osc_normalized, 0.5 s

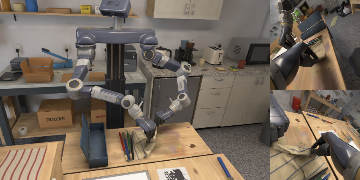R 536 125 83, 0 16 -99, 72 68 11, 0, tips 16 40 126, 21 52 126, 6 45 63, -10 43 56, -22 42 51. L 402 206 51, 0 -28 -96, -25 93 -27, 0, tips 15 -39 126, 16 -52 126, 6 -45 63, -10 -43 56, -22 -41 51. Base. Camera 1336 -169 777, -87 21 -44, 21 98 5

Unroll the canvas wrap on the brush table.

[0.173, 0.325, -0.023, 0.191, -0.092, 0.385, 1.00, 0.000, 0.000, 0.000, 0.000, 0.000, 0.000, 0.000, 0.000, 0.000, 0.000, 0.000, 0.000, 0.000, 0.000, 0.000, 0.008, 0.080, -0.008, 0.002, -0.031, -0.126, 1.00, 0.000, 0.000, 0.000, 0.000, 0.000, 0.000, 0.000, 0.000, 0.000, 0.000, 0.000, 0.000, 0.000, 0.000, 0.000, 0.000, 0.000, 0.000]
